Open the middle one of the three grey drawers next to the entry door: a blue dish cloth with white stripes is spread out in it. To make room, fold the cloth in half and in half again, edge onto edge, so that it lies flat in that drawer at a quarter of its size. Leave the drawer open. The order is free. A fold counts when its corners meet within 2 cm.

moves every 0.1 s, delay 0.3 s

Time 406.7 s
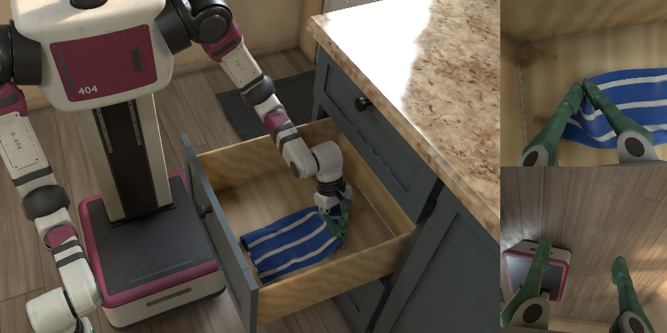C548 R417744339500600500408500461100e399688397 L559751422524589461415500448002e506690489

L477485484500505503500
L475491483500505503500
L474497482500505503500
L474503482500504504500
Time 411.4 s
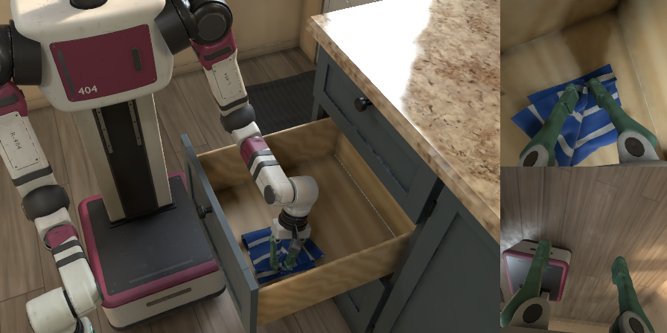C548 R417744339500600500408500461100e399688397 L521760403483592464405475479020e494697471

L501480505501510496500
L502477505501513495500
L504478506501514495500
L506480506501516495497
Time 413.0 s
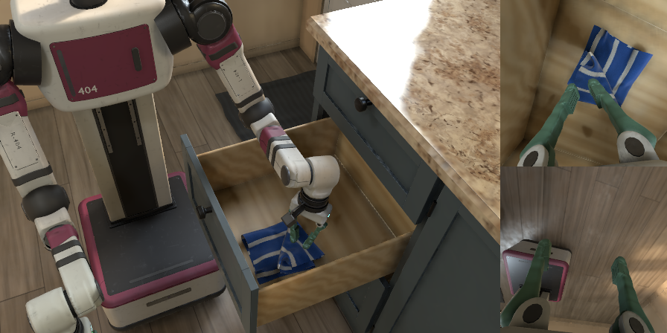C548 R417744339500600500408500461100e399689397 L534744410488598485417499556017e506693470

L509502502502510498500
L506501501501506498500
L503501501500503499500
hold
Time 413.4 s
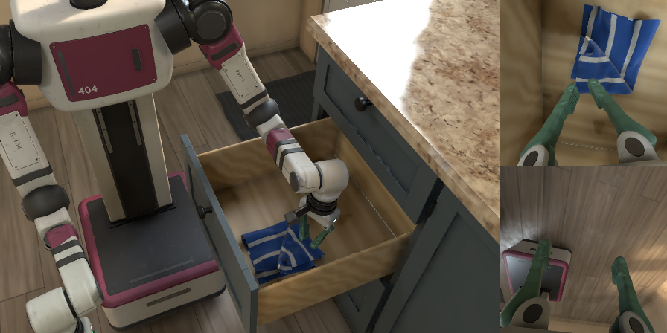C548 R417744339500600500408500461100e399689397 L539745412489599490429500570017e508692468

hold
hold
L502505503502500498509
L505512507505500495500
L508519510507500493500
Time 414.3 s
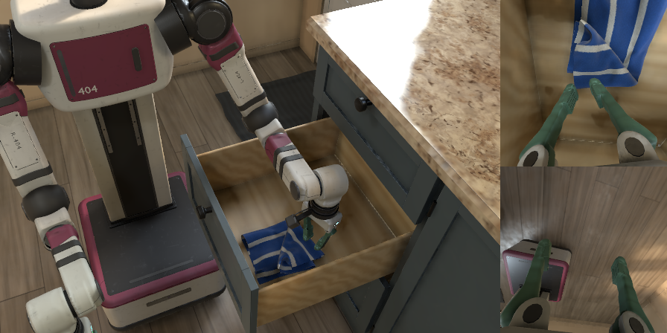C548 R417744339500600500408500461100e399688397 L543752415498600498432500573026e506693464

L503512503504500495500
L501506501502500497500
hold
hold
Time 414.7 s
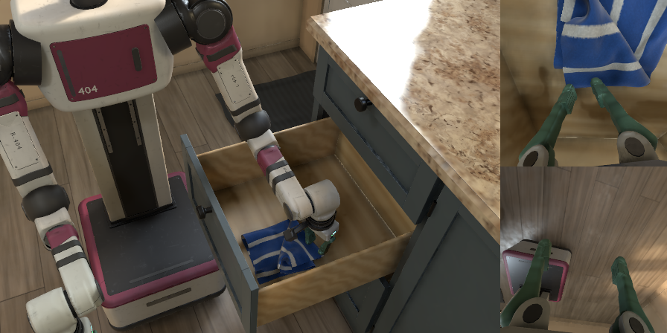C548 R417744339500600500408500461100e399689397 L545761418509599509432500573026e502694459

hold
L500502501
L500505501
L499506500
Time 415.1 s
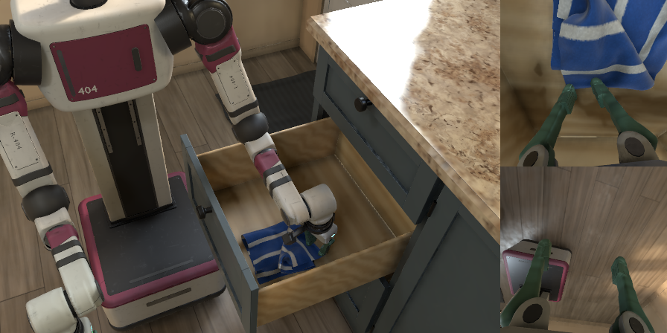C548 R417744339500600500408500461100e399689397 L546762418511599510432500573026e501694459

L499506499
L500500500
hold
hold
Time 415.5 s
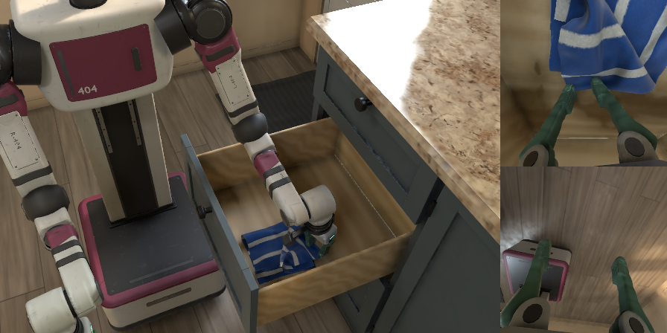C548 R417743339500600500408500461100e399688397 L546763419511599509432501573026e501694458

hold
hold
hold
L500502500
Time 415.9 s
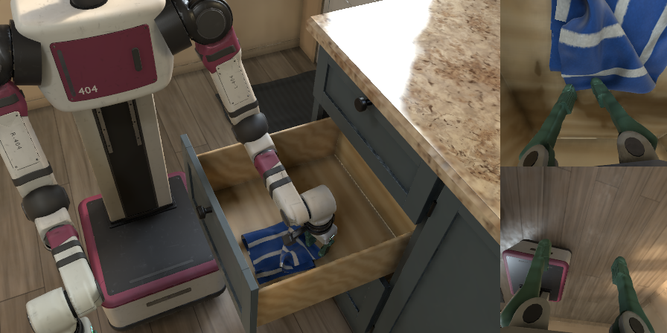C548 R417744339500600500408500461100e399689397 L546763419511599509432501573026e501694459

L499503501500500500490
L495503505500500500490
L492503508501500501490
L493503507501500501490
L497502504500500500492
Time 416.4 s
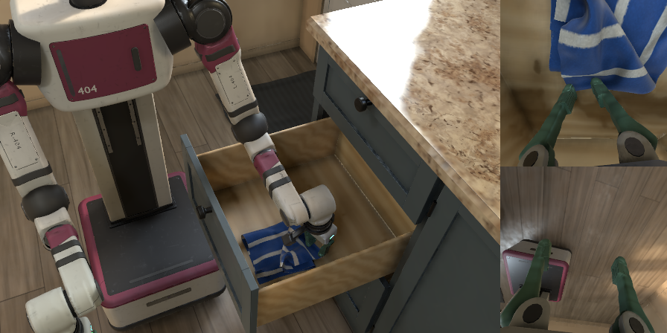C548 R417743339500600500408500461100e399688397 L546763419511599509432501573026e501694459

L498502502500500500492
L499502501501500501492
L499502501501500501500
L500502501500500500494
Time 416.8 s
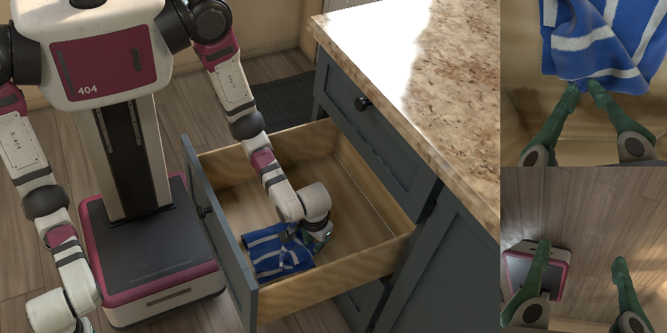C548 R417744339500600500408500461100e399688397 L544763421511599509432501573016e499695461

hold
L500501501500500500495
hold
hold
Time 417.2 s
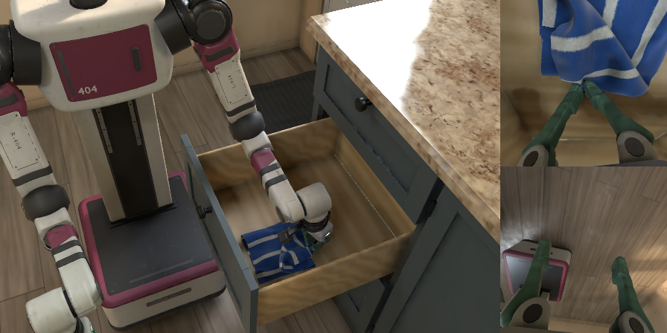C548 R417744339500600500408500461100e399688397 L543764421511599509432501573003e499695461

L499497501500497500500
L498492501500494500500
L496486502500491501500
L492479502499488502500
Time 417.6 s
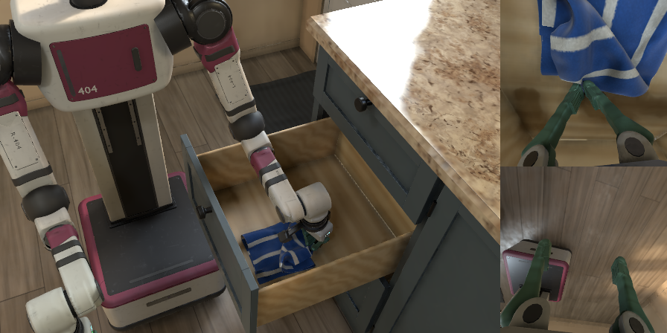C548 R417744339500600500408500461100e399689397 L543763421511599509430501572002e499695462

L486476503499486502500
L480475505500485503500
L474478506501484504500
L471483507502484505500
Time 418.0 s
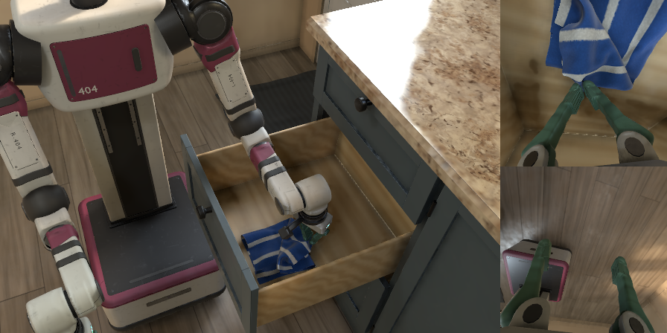C548 R417744339500600500408500461100e399688397 L540755422508599509419501559002e498696465

L469491507503485506500
L467498508504485507500
L468505507505486507500
L470510507506486508500
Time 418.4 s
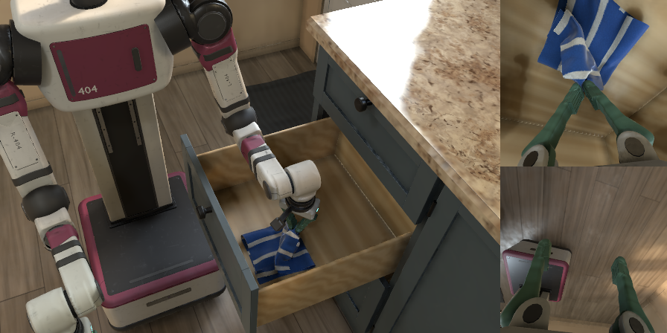C548 R417744339500600500408500461100e399688397 L528747425499599512408494539002e493697468

L474514506507487508500
L478516505508488507500
L484515503508489506500
L488512502508491506500
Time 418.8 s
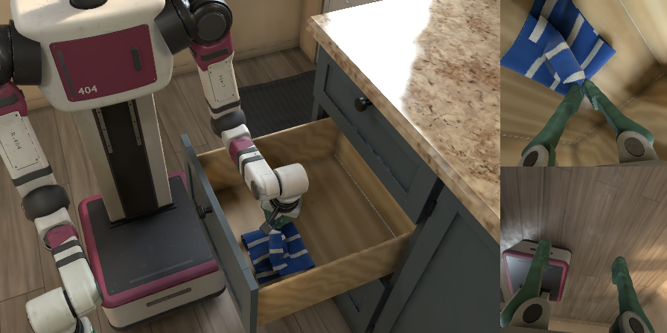C548 R417744339500600500408500461100e399688397 L516750428487597518403483520002e488698468

L492508501506494504500
L495504501504496502500
L498501500
hold
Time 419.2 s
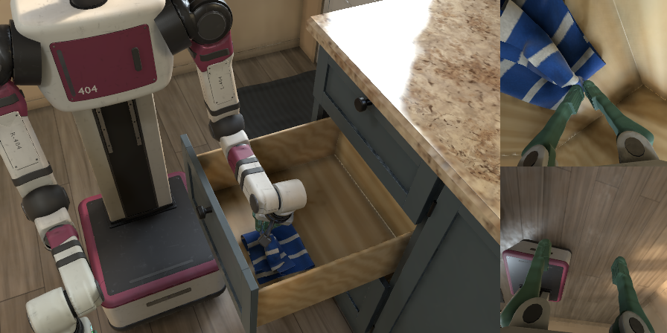C548 R417744339500600500408500461100e399689397 L509756430475593527404473503002e487698464

hold
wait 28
L497505500500500501500
L493509500
L492509499
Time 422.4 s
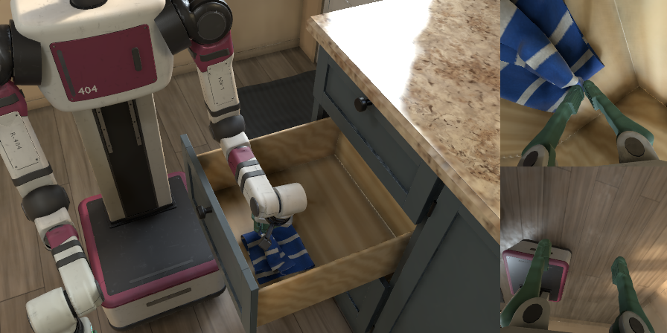C548 R417744339500600500408500461100e399688397 L508757430474592529404472500002e487698463

L493507500
L496504500
hold
hold
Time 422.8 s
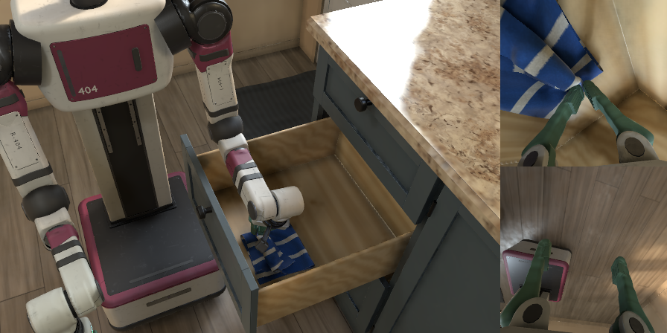C548 R417744339500600500408500461100e399688397 L506760430473592529404472500002e485698462

hold
hold
hold
L500500500500500500516
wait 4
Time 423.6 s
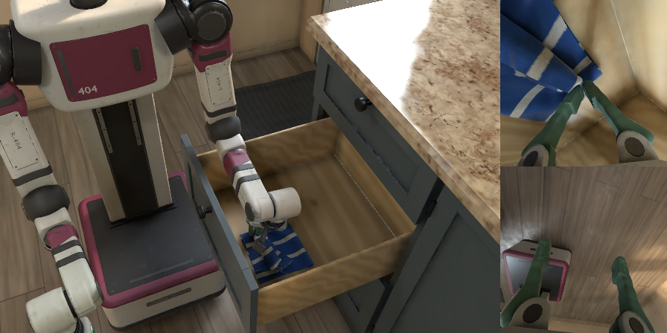C548 R417744339500600500408500461100e399688397 L505761430473592529404472500002e485698462

hold
L496500500
L490500499
L485500499
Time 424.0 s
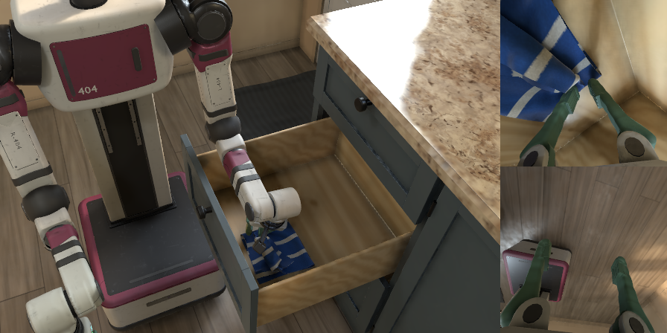C548 R417744339500600500408500461100e399688397 L505761430473592529404472500018e485698462

L481499499499499500500
L483495500497499500500
L488489500494498500500
L497483497492498500500
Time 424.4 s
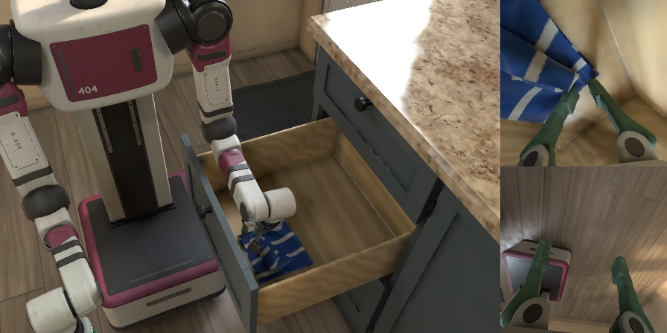C548 R417744339500600500408500461100e399688397 L500761429473592528404472500018e479698463

L510479493490498498500
L524482489491497497500
L536490485493497497500
L542497481493497497482
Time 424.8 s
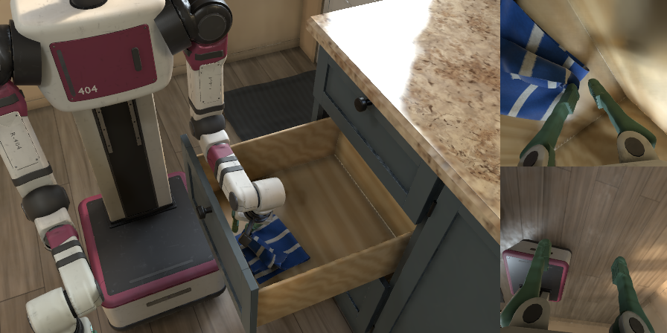C548 R417744339500600500408500461100e399688397 L496756429473594520404472500018e475699466

L543500480493497497500
L541500482493496498500
L538501484494496498500
L532501487494497498500
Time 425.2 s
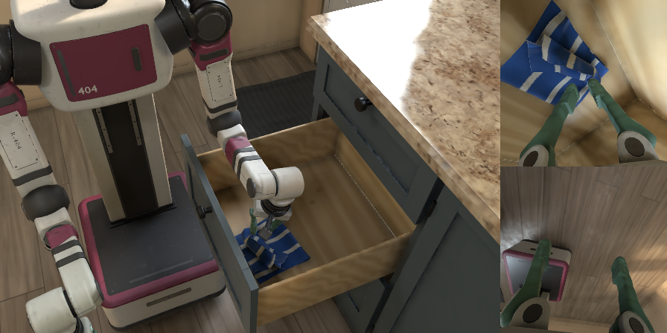C548 R417744339500600500408500461100e399689397 L513751421477597506403477499018e492697468

L523501490496498498500
L513501494497498498500
L505500498
hold
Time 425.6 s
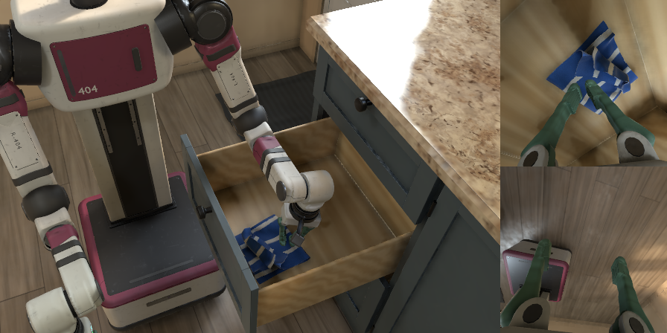C548 R417744339500600500408500461100e399689397 L527752415479598498402478496004e502694466

L500500500500500500500
hold
L500500500
L500500501500499500500
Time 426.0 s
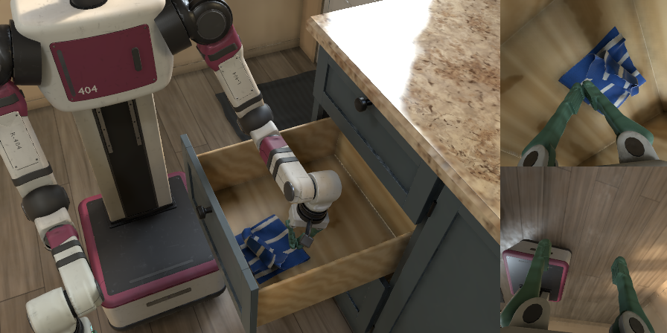C548 R417744339500600500408500461100e399689397 L530752413480598495402480495000e505693466

L500501501501496500500
L500501502502492500500
L500501502502488500500
L499502502502486500500
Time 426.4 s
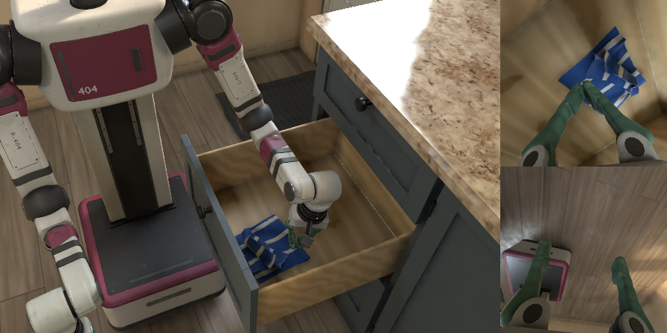C548 R417744339500600500408500461100e399688397 L530752413480598495402480493000e504693466

L499503503502484500500
L500503503502483501500
L500503502502484501500
L500503502502484500500
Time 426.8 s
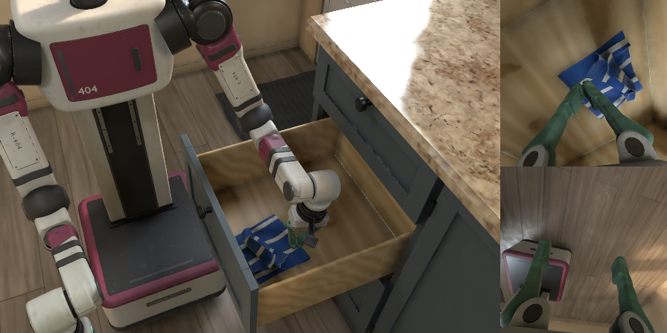C548 R417744339500600500408500461100e399688397 L530752414481598494405480478000e504694467

L499503503502483500500
L499504503501483501500
L500505502501484500500
L500509502500487499500
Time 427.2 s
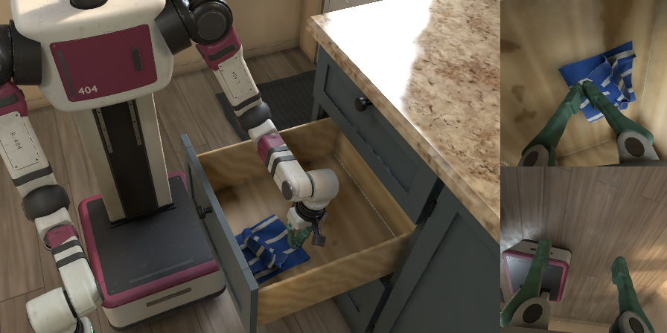C548 R417744339500600500408500461100e399688397 L530754415482598492415481451000e503694469

L500515502499492499500
L499518501499496499500
L500516500498498498500
L500511500
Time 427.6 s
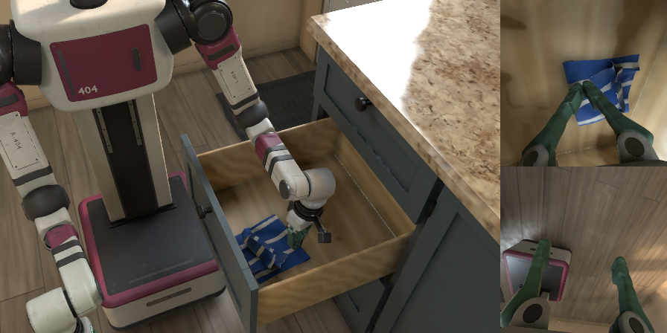C548 R417744339500600500408500461100e399688397 L530756416484598490427481435000e501695470

hold
hold
L500501500
hold
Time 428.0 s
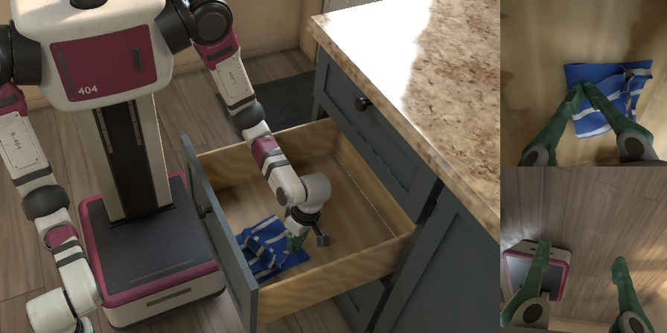C548 R417744339500600500408500461100e399688397 L530763416486598487429481432000e499695470

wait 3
L500501499500500500513
L498501497502500498500
L496501496505500494526
L495501495506500494500
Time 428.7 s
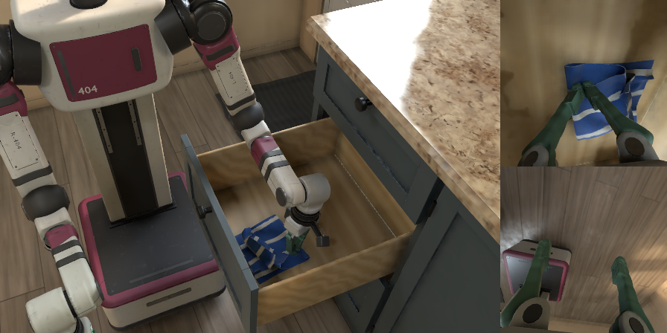C548 R417744339500600500408500461100e399688397 L530763416486598487429481432000e499695470

L494501494505500496539
L494502494503500497500
L495503495502500498538
L495503495502500499500
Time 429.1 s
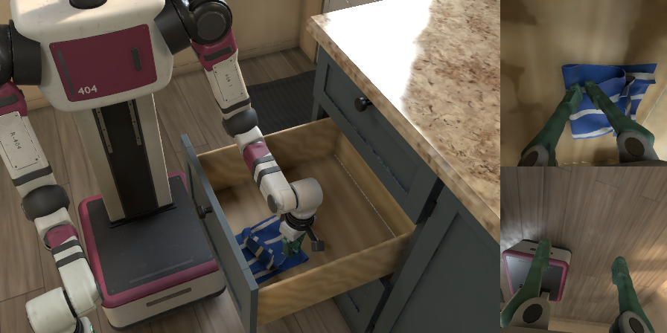C548 R417743339500600500408500461100e399688397 L528763414494600494428491431014e494697465

L495503496502500499534
L495503496
L496503496501500500528
L496503496
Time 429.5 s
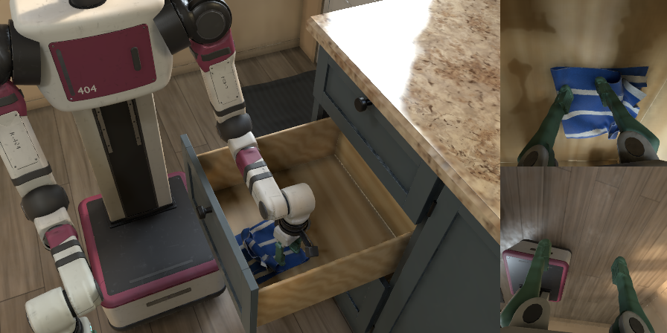C548 R417744339500600500408500462100e399688397 L525763412497600497428496431048e491697462

L495502497500500500519
L495502497
L496502496500500500512
L496501496
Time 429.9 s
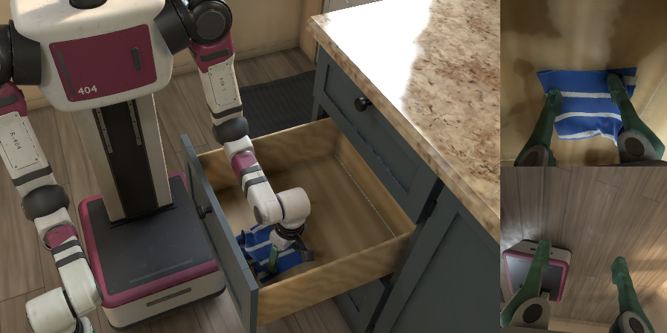C548 R417744339500600500408500461100e399689397 L523763410498600498428497431082e489697460

L496501496500500500509
L497501497
L497501497
hold
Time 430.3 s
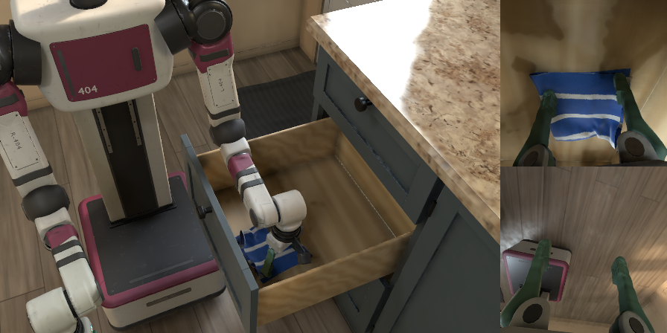C548 R417744339500600500408500461100e399688397 L521763408498600498428498431098e488697458

hold
hold
L500493500
L499485501499501500490
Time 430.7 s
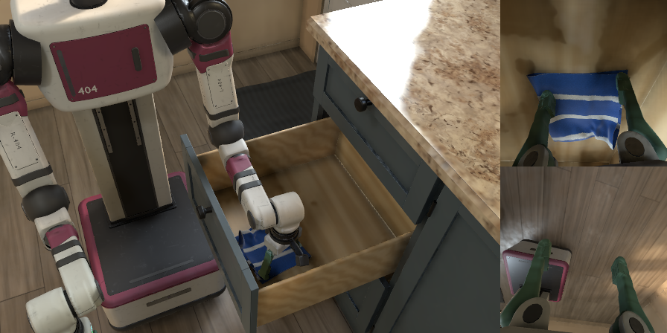C548 R417744339500600500408500461100e399689397 L521763408498600498428498431100e487697458

L498481507499503500490
L495480513499506500460
L493484521500508500460
L490490527501508501460
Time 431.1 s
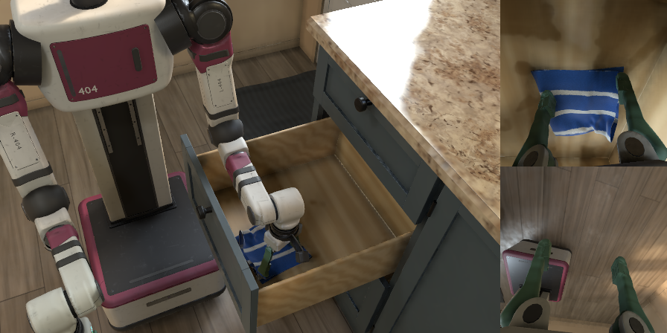C548 R417744339500600500408500461100e399689397 L520758409498600497426497432100e486698460

L489496530501507501460
L489500530501507501460
L490503528501507501466
L491506525500507501500
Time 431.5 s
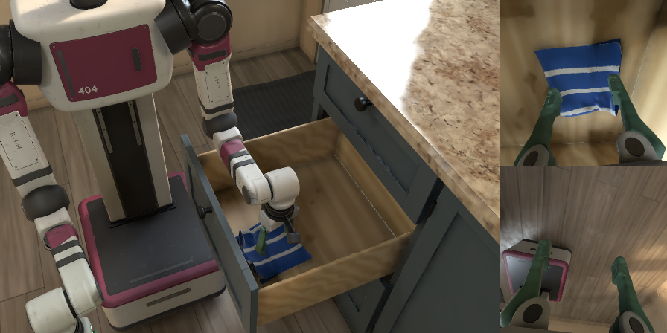C548 R417744339500600500408500461100e399688397 L516753419497600497419496441070e481699470

L492511520500506501500
L494514515500506501500
L496515510500505501500
L498515506500503500500
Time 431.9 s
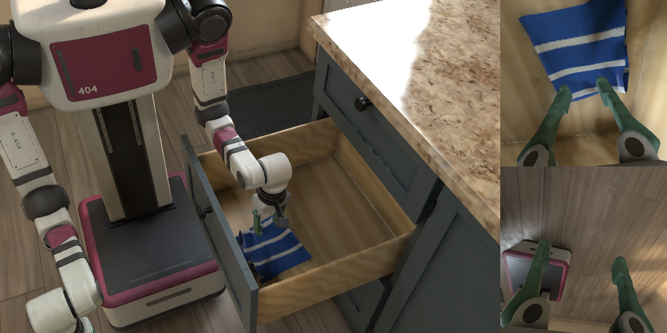C548 R417743339500600500408500461100e399688397 L513756430496600498414495450036e476699479

L499513502
L499511500
L500506500
hold
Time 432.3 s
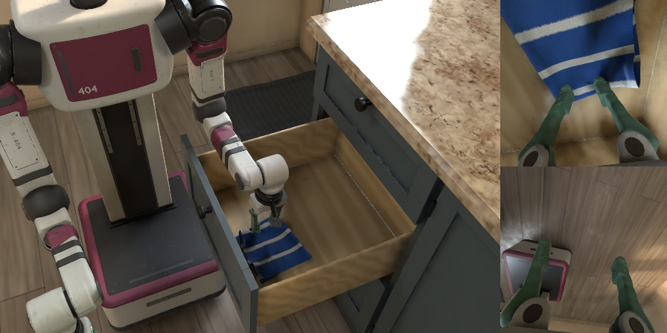C548 R417744339500600500408500461100e399688397 L511762433495600498411495454036e475698481

hold
hold
hold
L500504500
L499504500499501501512
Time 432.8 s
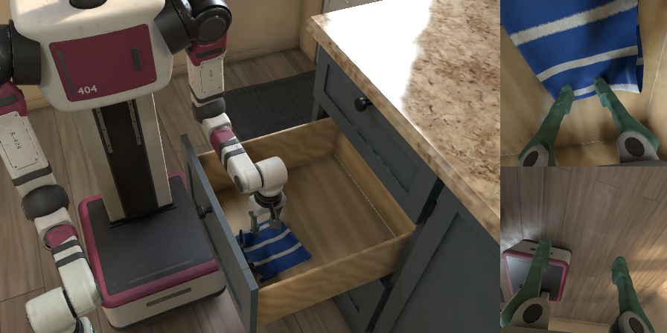C548 R417744339500600500408500461100e399688397 L511763433496600498411496454035e475698481

L497503499
L495503497500500501524
L493502496501500500500
L493502496500500500531
L494502497
L494502497500500500526
